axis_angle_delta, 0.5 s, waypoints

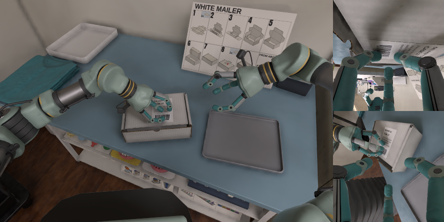R 503 -276 1039, 17 80 -57, -15 -55 -82, 66, tips 0 -41 147, 36 21 147, -35 20 146. L 519 -109 957, 5 -62 -78, 84 45 -30, 28, tips 0 20 146, 20 -12 147, -20 -11 147. Base. Camera 41 -126 1511, 65 1 -76, -6 -100 -6

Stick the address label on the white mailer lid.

right position: 0.2 -0.1 -0.1; gripper: 6.7; thumb: 0.0 -0.1 0.0; index: 0.0 0.0 0.0; middle: 0.0 0.0 0.0
left position: -0.5 3.8 4.3; rotation: 0.54 0.84 0.11 0.5; gripper: 4.9; thumb: 0.0 1.7 0.2; index: 0.7 -0.3 0.1; middle: -0.6 -0.3 0.0
base: 0.0 0.0 0.0
